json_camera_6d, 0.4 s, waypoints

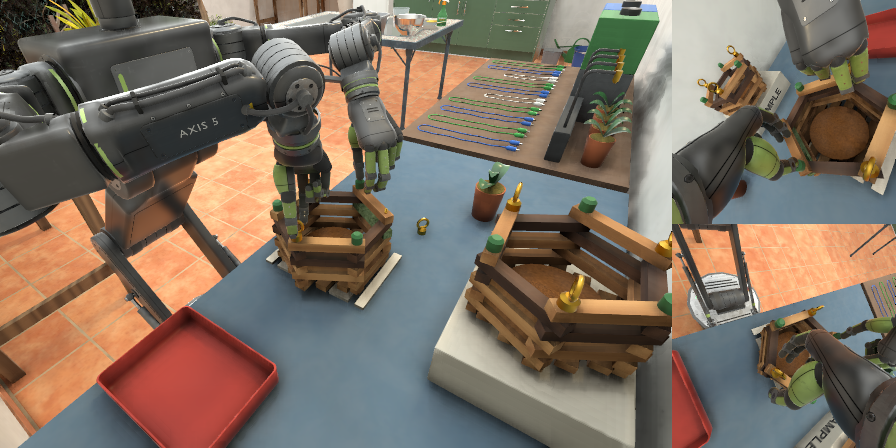R -63 -3 541, 1 95 31, 2 -31 95, 50, tips 15 14 124, 24 79 125, 6 79 125, -10 40 65, -21 38 58. L 55 -81 641, 2 78 62, -37 -57 73, 33, tips 16 -23 125, 24 -71 125, 6 -71 125, -10 -40 66, -21 -39 59. Base. Camera 482, -3 -78 -62
{"right": {"position": [-0.063, -0.003, 0.541], "rotation": [-1.000, 0.008, 0.023, 0.020, -0.308, 0.951], "gripper": 0.050, "thumb": [0.015, 0.014, 0.124], "index": [0.024, 0.079, 0.125], "middle": [0.006, 0.079, 0.125], "ring": [-0.010, 0.040, 0.065], "little": [-0.021, 0.038, 0.058]}, "left": {"position": [0.055, -0.081, 0.641], "rotation": [-0.929, 0.244, -0.280, -0.371, -0.570, 0.733], "gripper": 0.033, "thumb": [0.016, -0.023, 0.125], "index": [0.024, -0.071, 0.125], "middle": [0.006, -0.071, 0.125], "ring": [-0.010, -0.040, 0.066], "little": [-0.021, -0.039, 0.059]}, "base": [0.000, 0.000, 0.000]}

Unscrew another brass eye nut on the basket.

{"right": {"position": [-0.062, -0.004, 0.540], "rotation": [-0.607, -0.481, 0.632, 0.752, -0.093, 0.652], "gripper": 0.051, "thumb": [0.015, 0.014, 0.124], "index": [0.024, 0.079, 0.125], "middle": [0.006, 0.078, 0.125], "ring": [-0.010, 0.040, 0.065], "little": [-0.021, 0.039, 0.059]}, "left": {"position": [0.054, -0.077, 0.645], "rotation": [-0.928, 0.244, -0.281, -0.372, -0.570, 0.733], "gripper": 0.031, "thumb": [0.017, -0.024, 0.125], "index": [0.024, -0.071, 0.125], "middle": [0.006, -0.071, 0.125], "ring": [-0.010, -0.040, 0.066], "little": [-0.021, -0.039, 0.059]}, "base": [0.000, 0.000, 0.000]}
